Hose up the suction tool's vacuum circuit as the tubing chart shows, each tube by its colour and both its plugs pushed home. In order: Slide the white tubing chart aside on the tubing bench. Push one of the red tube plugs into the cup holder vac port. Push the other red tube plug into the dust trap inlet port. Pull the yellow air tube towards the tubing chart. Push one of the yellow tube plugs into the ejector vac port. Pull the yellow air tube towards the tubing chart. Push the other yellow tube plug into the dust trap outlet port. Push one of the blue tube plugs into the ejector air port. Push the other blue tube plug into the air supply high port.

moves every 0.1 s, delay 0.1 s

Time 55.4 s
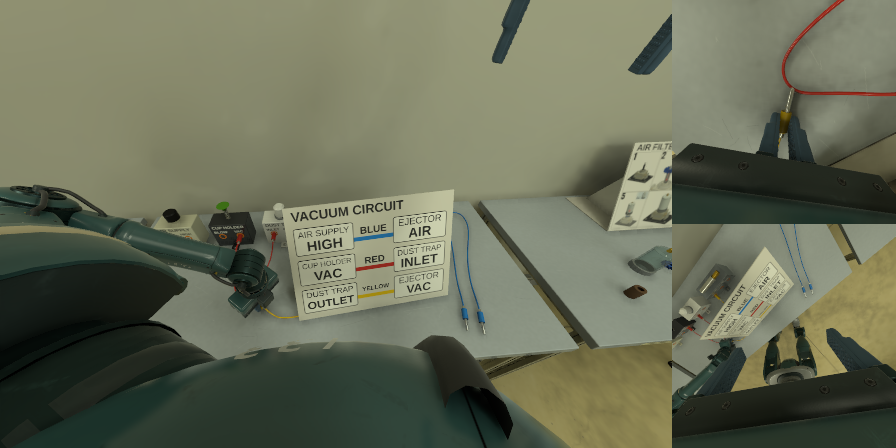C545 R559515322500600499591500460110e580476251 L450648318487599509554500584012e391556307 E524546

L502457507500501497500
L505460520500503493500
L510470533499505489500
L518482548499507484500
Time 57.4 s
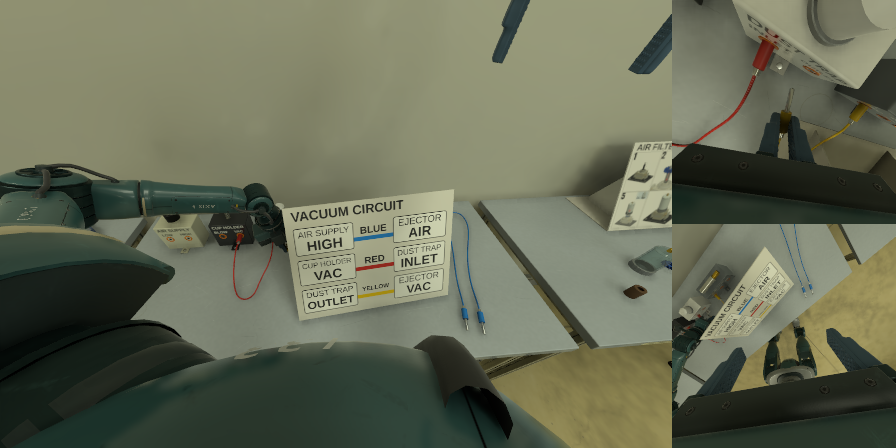C545 R559515322500600499591500460110e579476251 L465638360518597514595479522012e397554314 E524546

L499508508506515501500
L499506508503506500500
L499503509501502500500
L500500510
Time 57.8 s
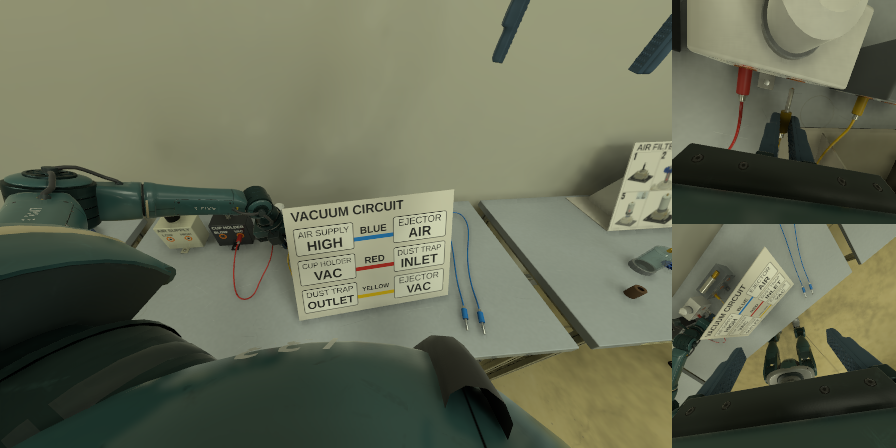C545 R559515322500600499591500460110e580476251 L465641363520597517597479507013e398555315 E524546

L499499510
L499499512
L498500514e506498506
L498499516
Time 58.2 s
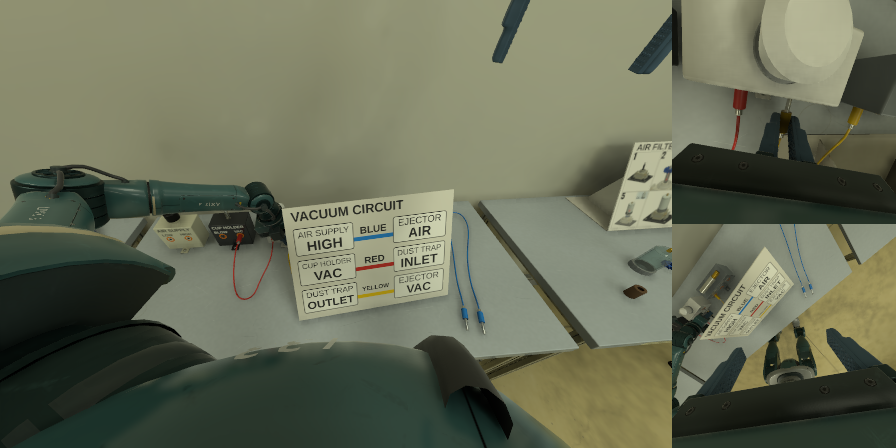C545 R559515322500600499591500460110e579476251 L465641367520597517597479507013e399555316 E524546

L498499516
L498500517
L497500520
L497499519
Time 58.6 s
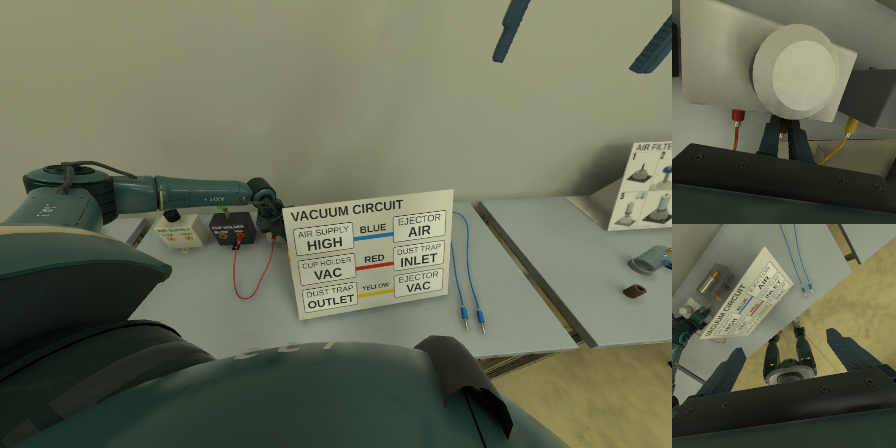C545 R559515322500600499591500460110e579476252 L465641372521597514597478507013e403556319 E524546

hold
L498499509
hold
L498499508
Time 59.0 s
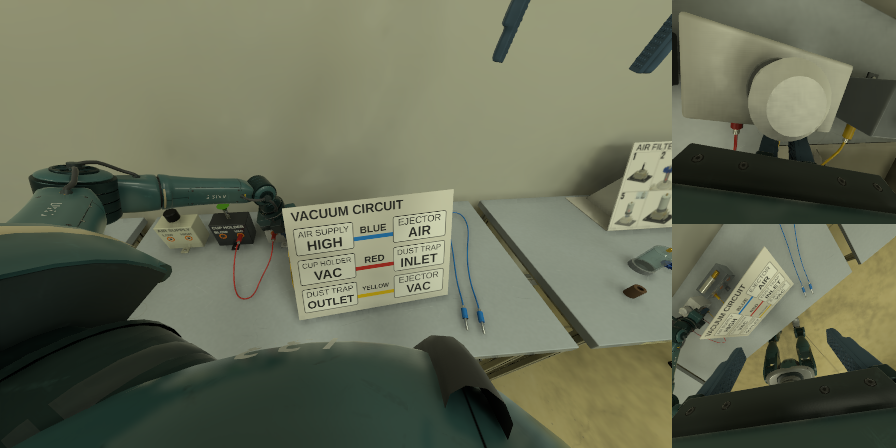C545 R559515322500600499591500460110e579476252 L465641373520597515597479507013e403556319 E524546

L499500504
L500500499
L500500498
L500500498501500500500
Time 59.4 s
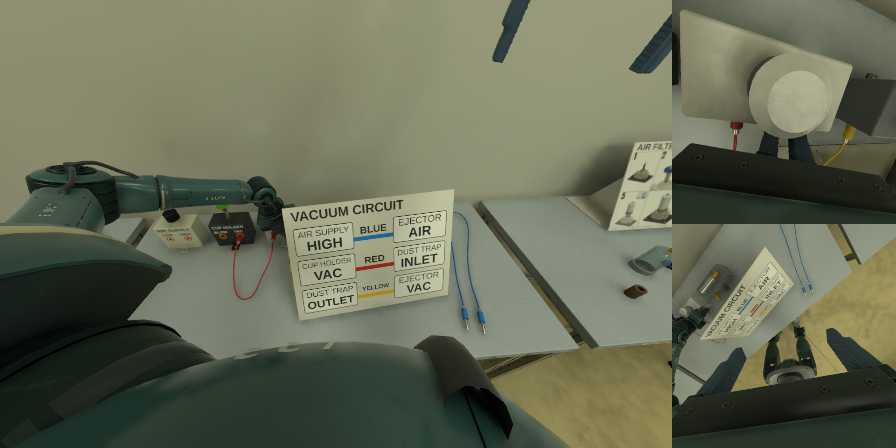C545 R559515322500600499591500460110e579476251 L465641372520597517597479508013e402555318 E524546

hold
hold
L500500499500500500517
hold
hold
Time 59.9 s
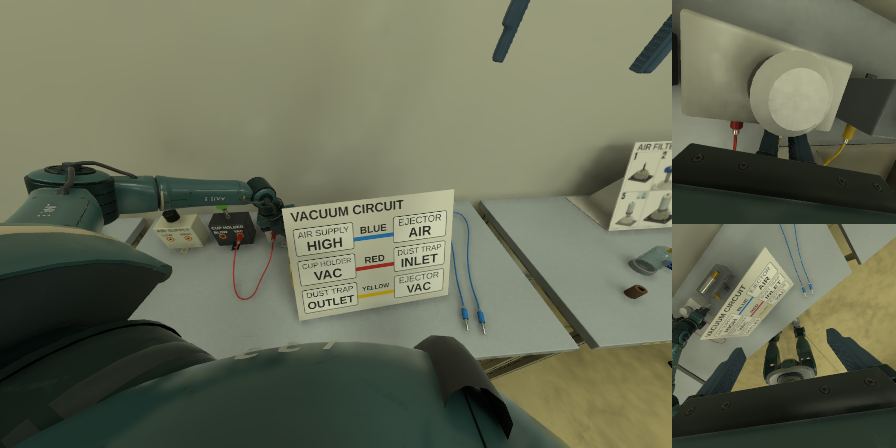C545 R559515322500600499591500460110e579476251 L465641372520596517597479507020e402555318 E524546

hold
L499499499
L498491497
L497480495500501500500
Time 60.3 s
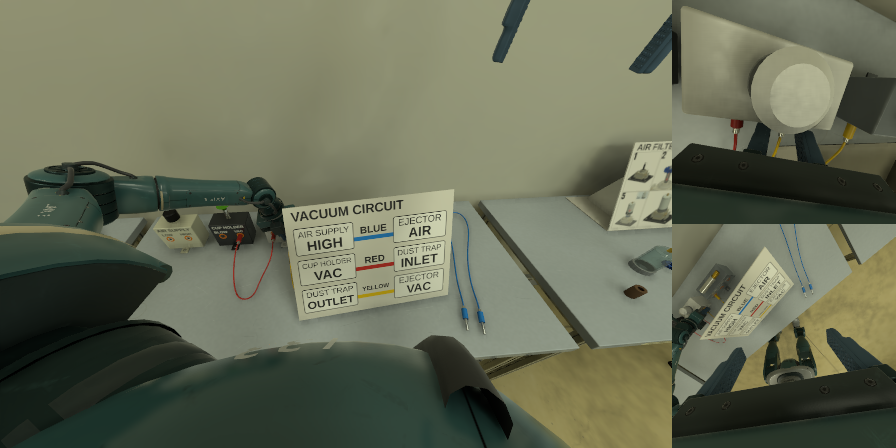C545 R559515322500600499591500460110e579476251 L464641372520597517597479507030e401555318 E524546

L499463491501504501500
L502449487502508501500
L513441487504517501500
L524440488505525502500
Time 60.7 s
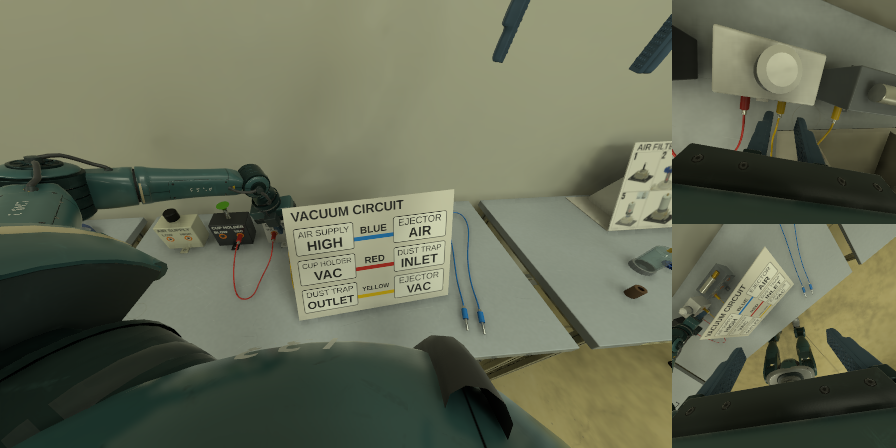C545 R559515322500600499591500460110e579476251 L465624368520596518598480499030e396548314 E524546

L531440488505531502500
L533440488504535501500e509485510
L534442485502539500500
L536444482502542500500
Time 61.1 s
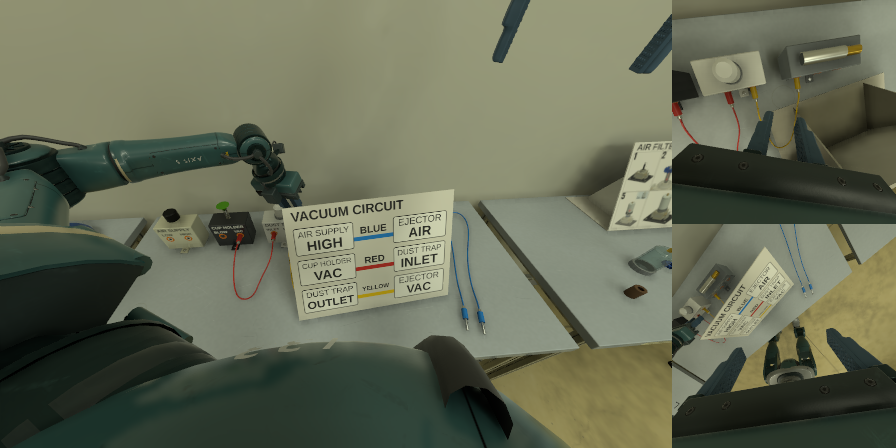C545 R559515322500600499591500460110e580476251 L477599363526595515587483454030e398543317 E524546

L538450476502546500500
L540456471502549500500
L540468467503550500500
L536480467503546500500e530493518
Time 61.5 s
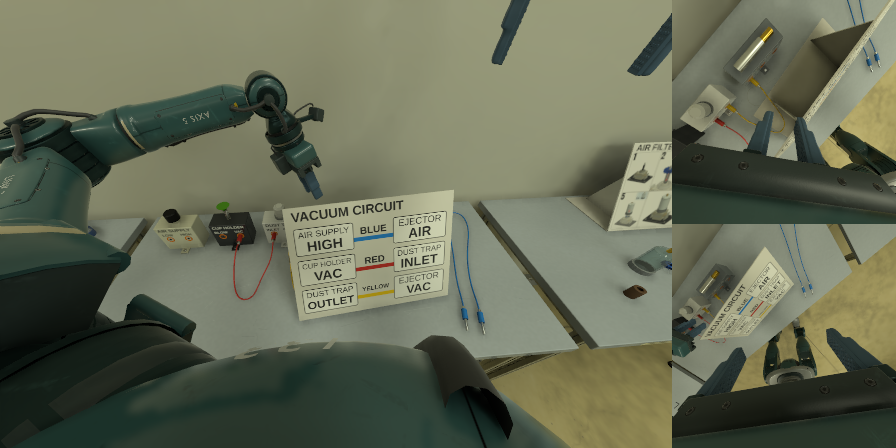C545 R559516322500600499591500460110e580476251 L493579352531595498540486409030e409539325 E524546

L528489473503536500500e523495513
L519495482502524499500e515497508
L509499491500512499500
hold
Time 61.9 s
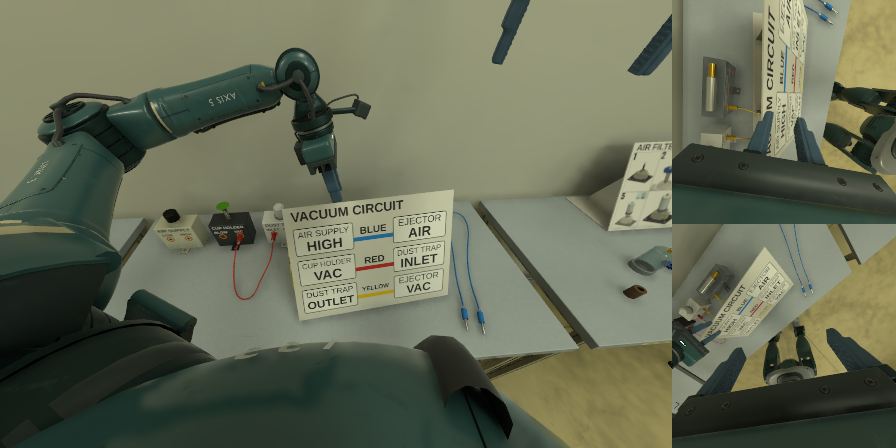C545 R559515322500600499591500460110e579476251 L504575342528595488494490401030e417538329 E524546

L500500500500500500500
hold
hold
B502496499
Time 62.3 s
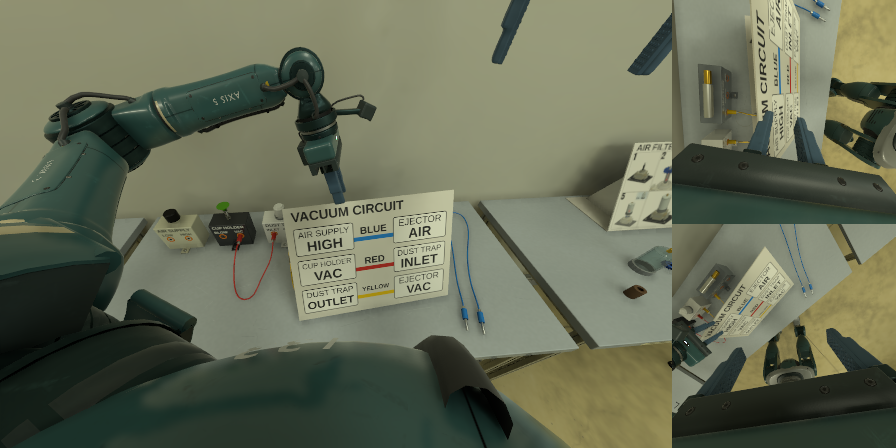C545 R559515322500600499591500460110e580476251 L504575342528595488493489401030e417538330 E524546

B505490499
B509483498
B512477497
B516471495
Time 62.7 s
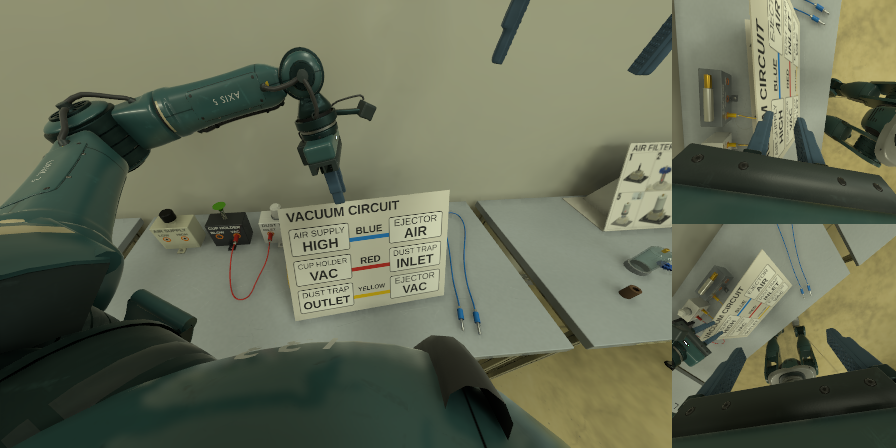C545 R559515322500600499591500460110e581476251 L504575342529595488493489401030e419538330 E524546

B518468495
B519465494
B519465494
B519465495
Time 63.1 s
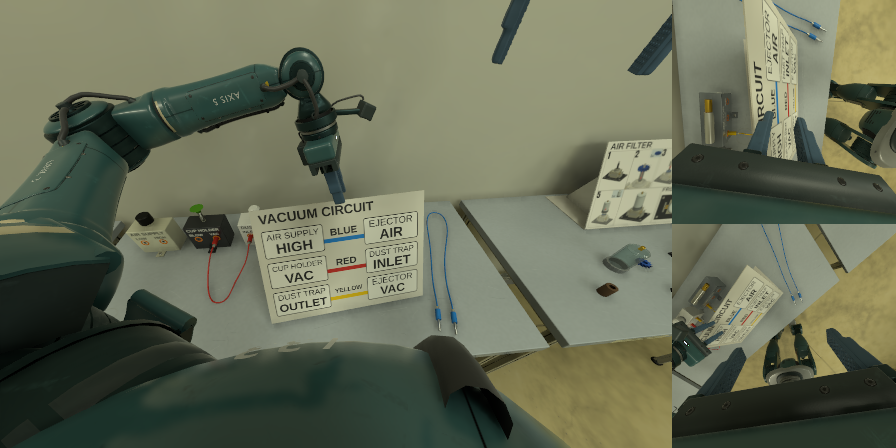C545 R559515322500600499591500460110e582476251 L504575342528595488493489401030e419538330 E524546

B518467495
B515471496
B513476496
B510482497
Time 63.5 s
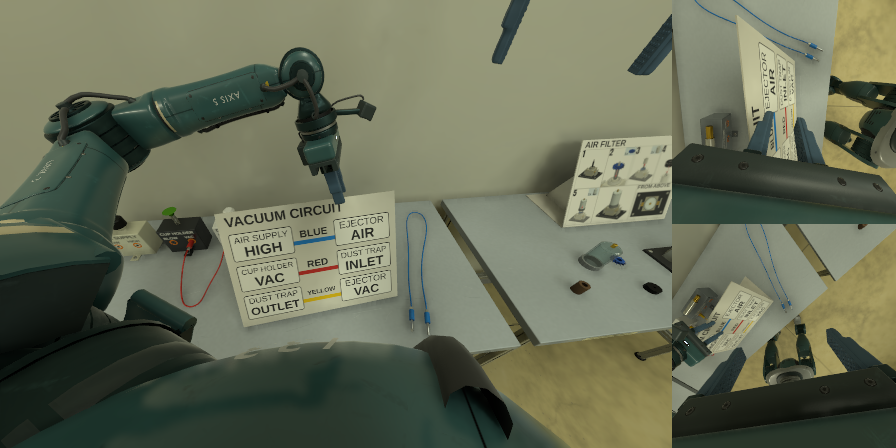C545 R559516322500600499591500460110e580476251 L504575342528595488493489401030e418538330 E524546

B506489498
hold
hold
L499501499500501500500 B500500500
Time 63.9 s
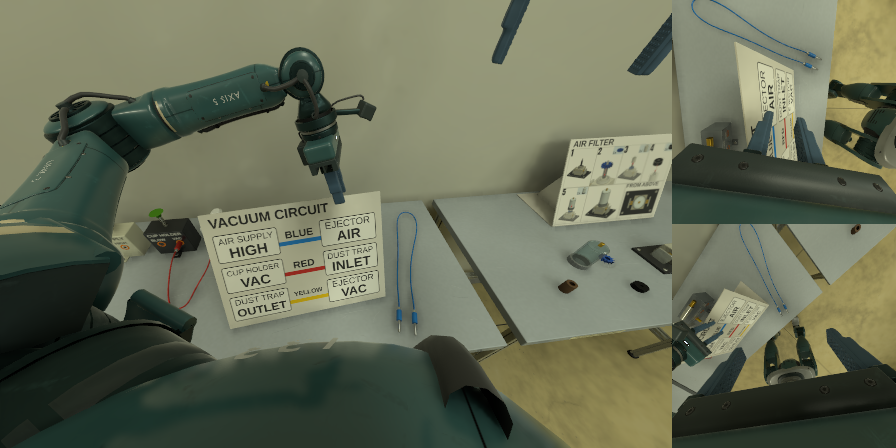C545 R559516322500600499591500460110e579476251 L504575342528595488493489401030e416538329 E524546

L504507497500505500500
L511514493500511499500
L518526487501521498500
L523536482501530497500
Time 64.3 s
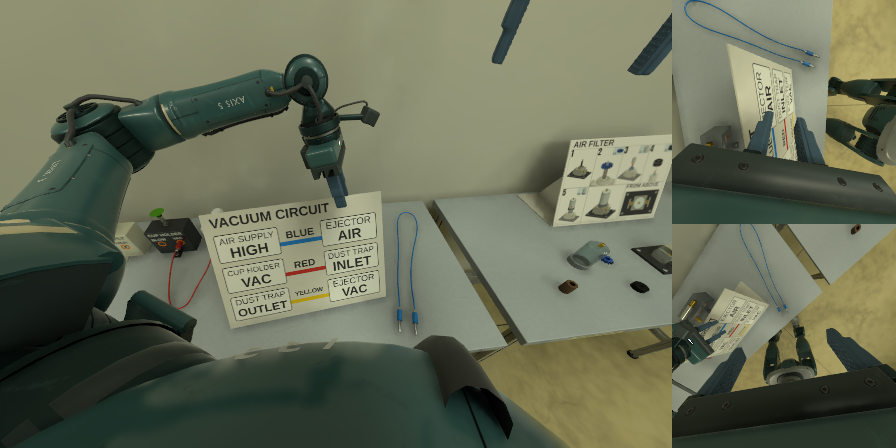C545 R559516322500600499591500460110e579476251 L506579340528595485482490402030e420540331 E524546

L528544478501536497500
L531547476500539496500
L532548475500540496500
L532549475499540496500
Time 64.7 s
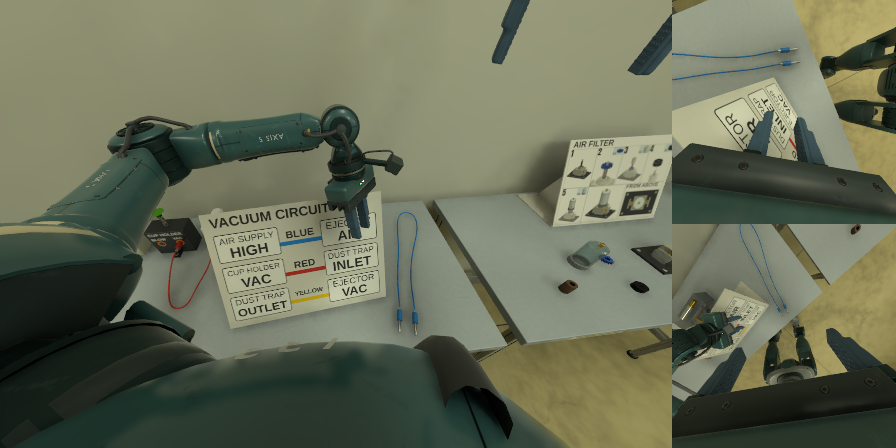C545 R559515322500600499591500460110e579476251 L518597330522594473435493424030e434551335 E524546

L532549475498541496500
L531548476498540496500
L532548476498540496500
L531549477497539497500
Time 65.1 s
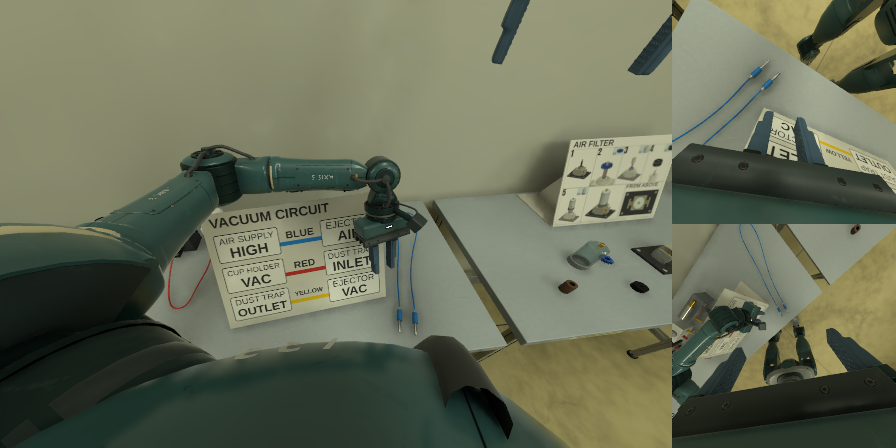C545 R559515322500600499591500460110e580476251 L532617320508592462404496472030e456562334 E524546

L526548480498534498500
L520545484498527498500
L512535491499516498500
L505524497500507499500
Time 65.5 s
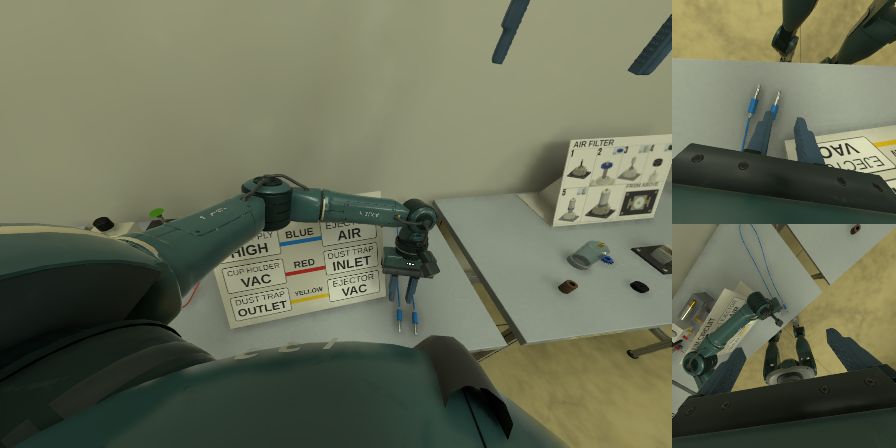C545 R559515322500600499591500460110e579476251 L542637312492590458401499517030e474570327 E524546

L502513500
hold
hold
L499499500500500500500
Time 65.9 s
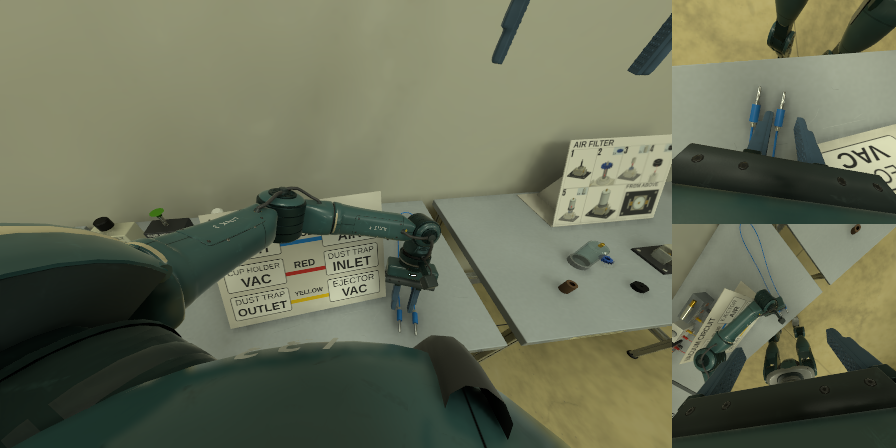C545 R559515322500600499591500460110e580476251 L543641311492591458402500520030e475572326 E524546

L500500500501500500500
L501504500506500498500
L502508500513499497500
L502512500519499496500
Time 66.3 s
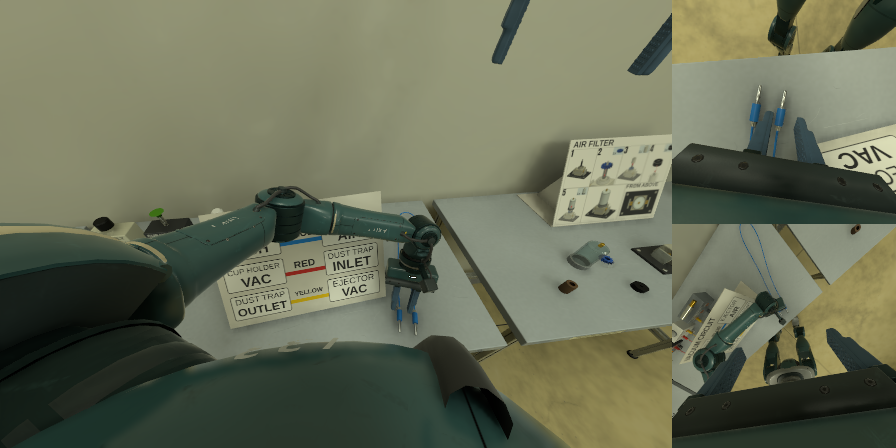C545 R559515322500600499591500460110e580476251 L543643311494594466402500520030e474571326 E524546

L502514500521499496500
L501515500520499496500
L501515501517499497500
L501514500512500498500
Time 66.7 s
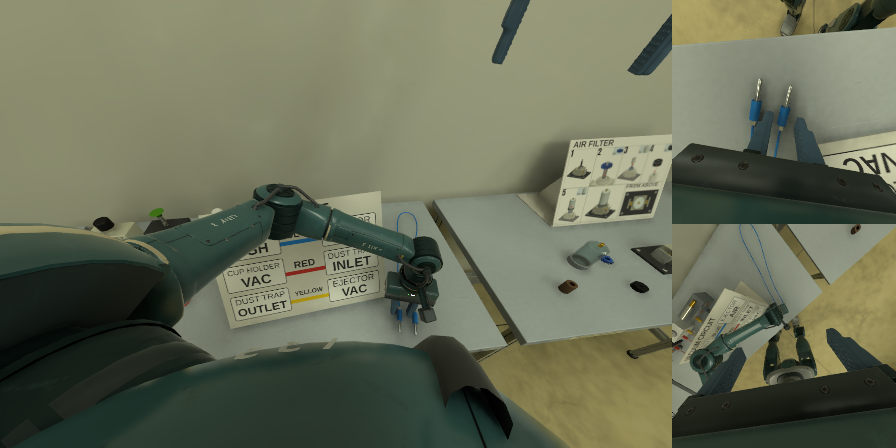C545 R559515322500600499591500460110e580476251 L544649311499600494402500518030e473570327 E524546

L500512500507500499470e505501498
L500507500503500499500
hold
L499501500
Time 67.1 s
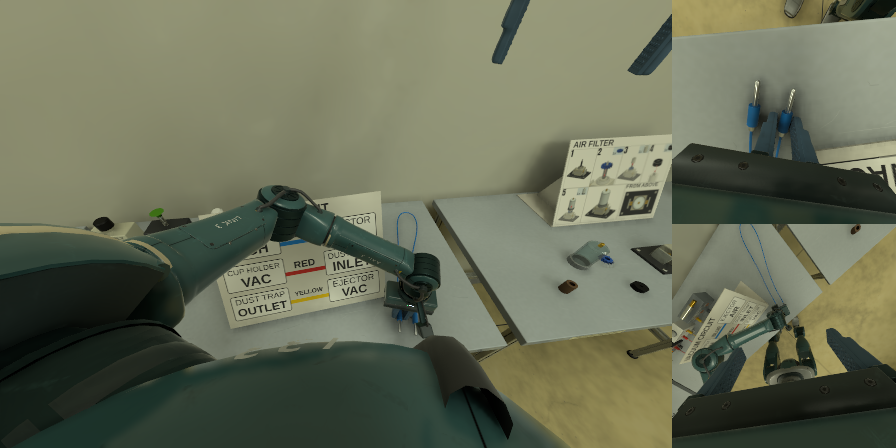C545 R559515322500600499591500460110e580476251 L544652311500600500402500518013e474571326 E524546

hold
hold
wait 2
L499492500
L500482501
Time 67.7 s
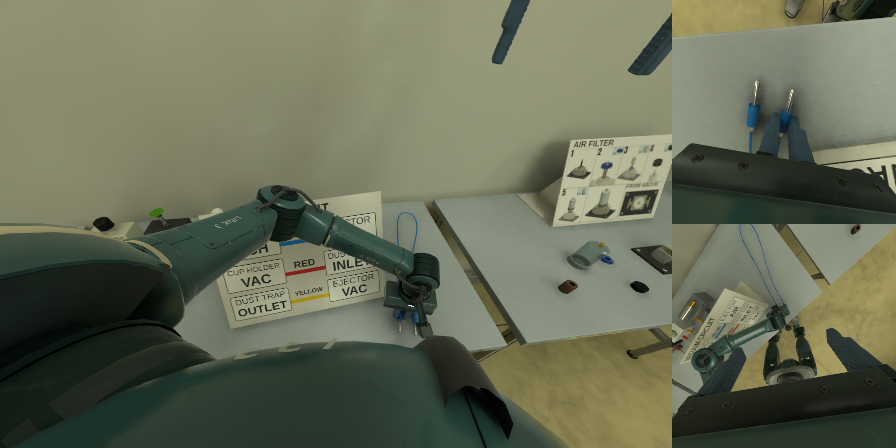C545 R559515322500600499591500460110e580476251 L544652311501600500402501518013e474571327 E524546

L502467503
L504459507
L508462520499501501500
L512471533498501501500
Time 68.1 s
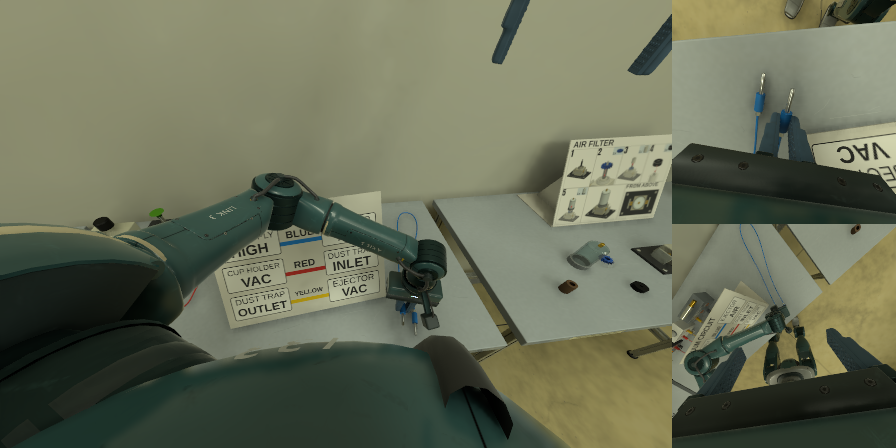C545 R559515322500600499591500460110e580476251 L544638313500600500402500518013e473563330 E524546

L514481548496499502500
L514488557496496502500
L509492560495492502500
L504495560496487502500
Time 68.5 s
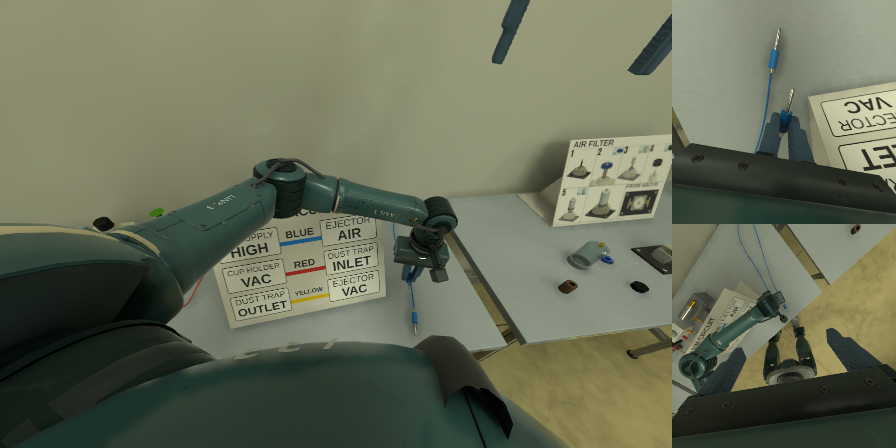C545 R559515322500600499591500460110e580476251 L550631334497600494401498516013e479559329 E524546

L496497557496480501500
L491498554497474500500
L486499551499466500500
L482499545502458501500
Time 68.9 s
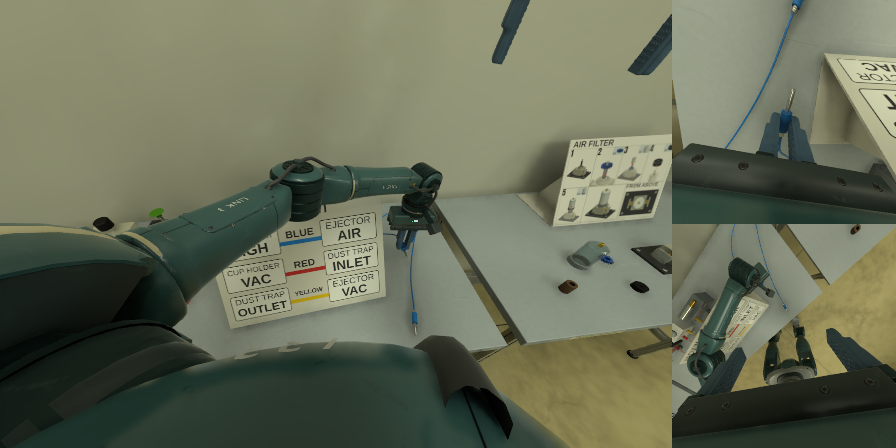C545 R559515322500600499591500460110e580476251 L548630357499599487401497485012e487558325 E524546

L480499537504452502500
L480499530505450503500
L481500523504450504500
L481500519504449504500
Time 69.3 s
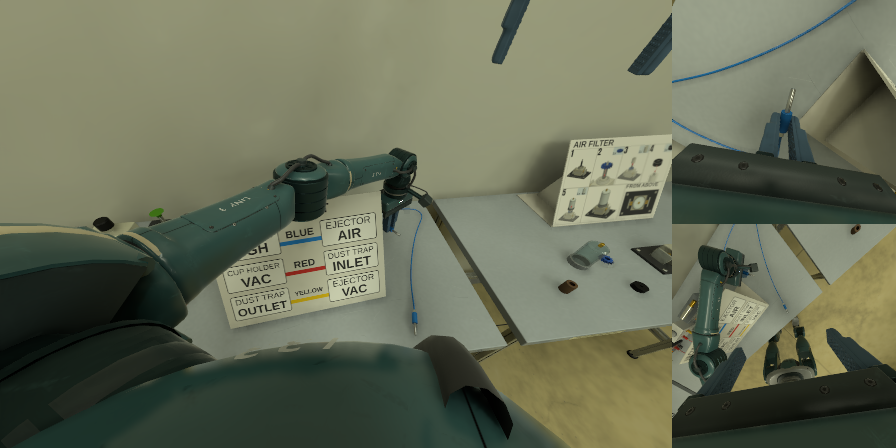C545 R559515322500600499591500460110e580476251 L541630371502600491427495432012e485558326 E524546

L482499515503450505500
L480499512502449505500
L480500508501450505500
L479500505500450505500
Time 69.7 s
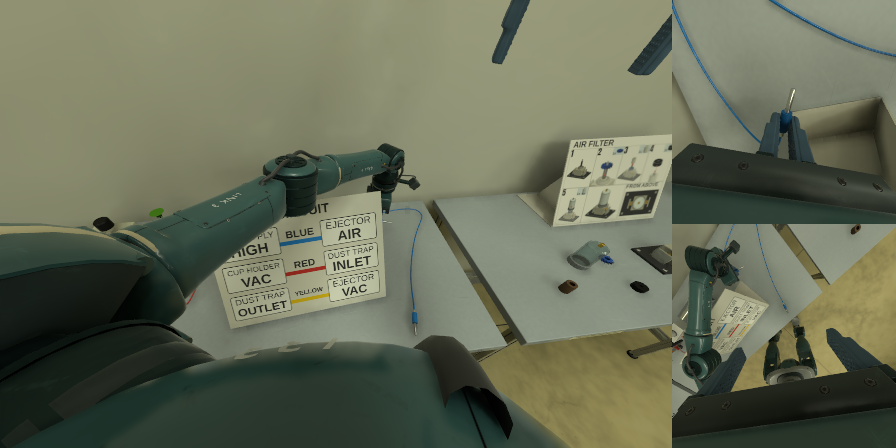C545 R559515322500600499591500460110e580476251 L532630378499600495500495400013e479557329 E524546

L479500503499450505500
L478500501499449504500
L477500498499449504500
L476500495499450504500
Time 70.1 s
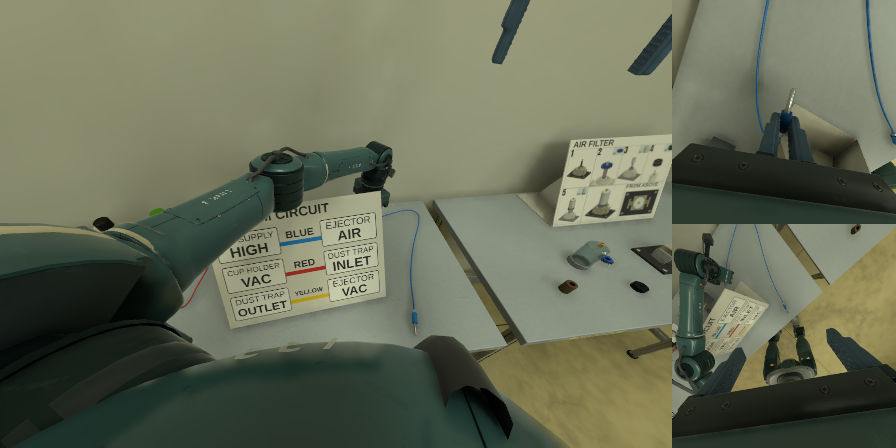C545 R559515322500600499591500460110e579476251 L523630379497600492566496425013e471557332 E524546

L475500493499449503500
L475501492499449503500
L474501490499449503500
L474501489498449503500
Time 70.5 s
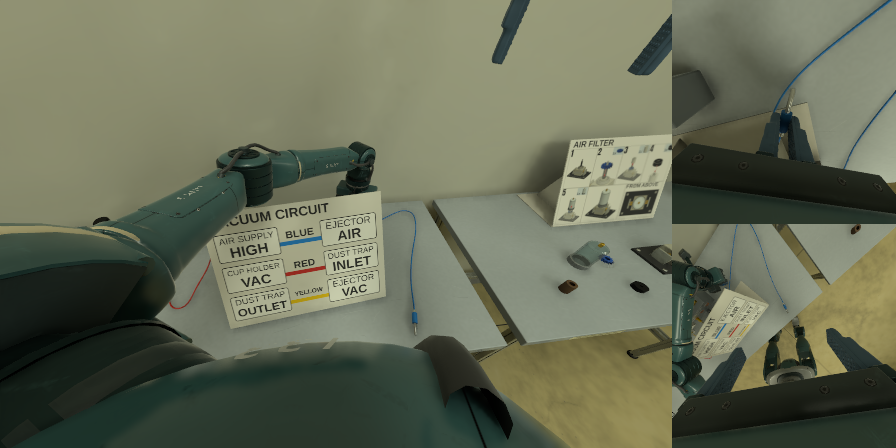C545 R559515322500600499591500460110e580476251 L513630376499599489599500488013e456557335 E524546

L473501488498448503500
L473502487498449503500
L471503486498449502500
L470505485497449502500
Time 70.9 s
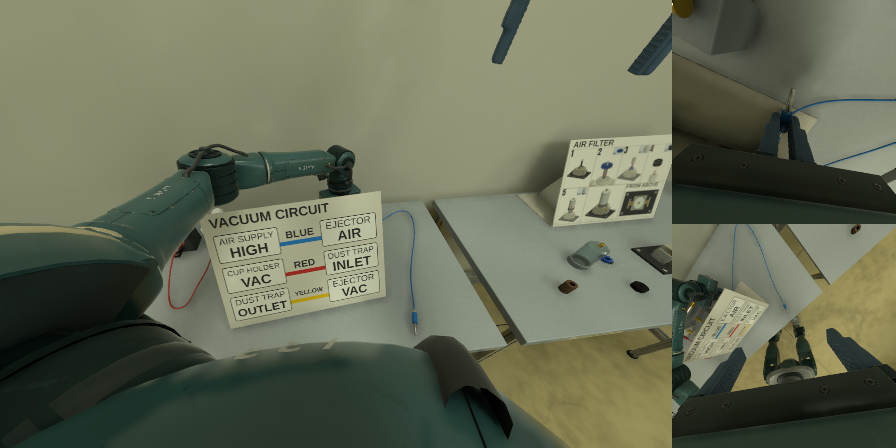C545 R559515322500600499591500460110e580476251 L502630371503599487582505558013e438558334 E524546

L469509484497451501500
L468514484497455501500
L470517486497464501500
L478516490498479500500
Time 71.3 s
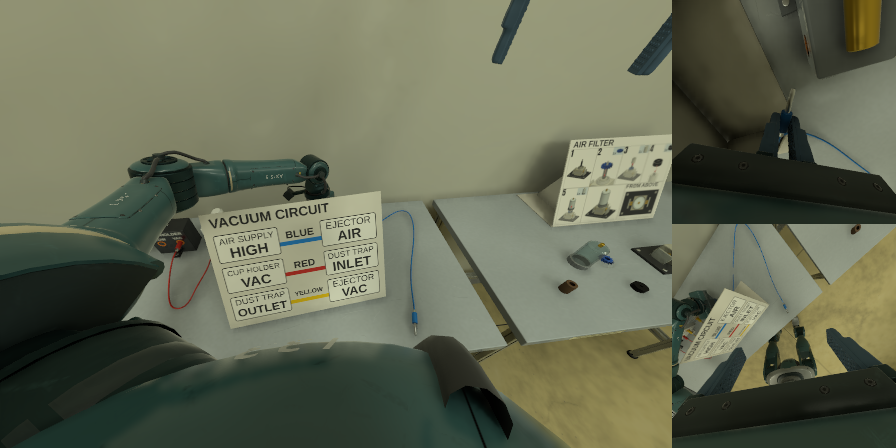C545 R559515322500600499591500460110e580476251 L488634365511599487528509596013e422559329 E524546

L488512494499491500500
L495506497
hold
hold
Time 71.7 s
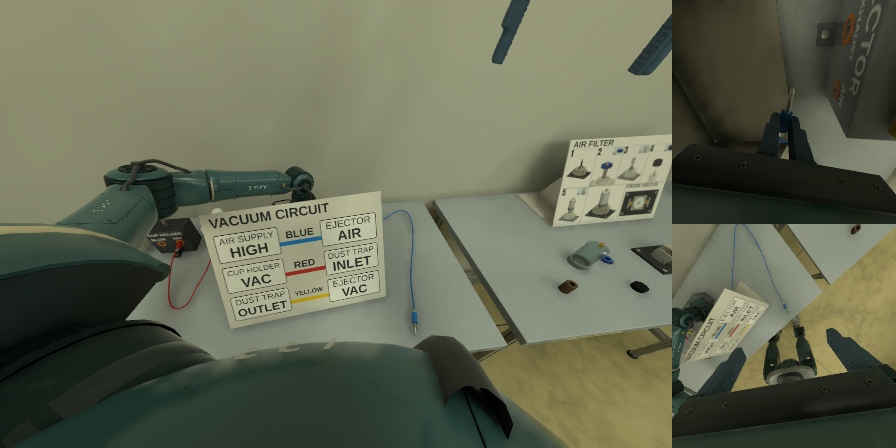C545 R559515322500600499591500460110e580476251 L484638362512598487515511598013e419560327 E524546

L498500500501508500500
L495500500502517500500
L491500500503530501500
L489500501503541501500
